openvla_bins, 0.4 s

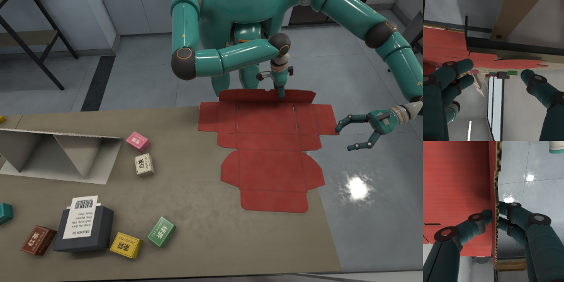R 282 -188 850, 30 49 82, 1 -86 51, 0, tips 0 -8 145, 12 7 147, -12 7 146. L 476 -17 739, -83 42 37, 20 84 -51, 63, tips 0 46 146, 12 -34 147, -12 -34 147. Base. Camera 1491, -4 -51 -86

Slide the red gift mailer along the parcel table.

144 120 132 128 128 128 0 128 128 128 128 128 128 128 128 128 128 128 128 128 128 128 97 128 123 128 128 134 128 128 133 128 128 128 128
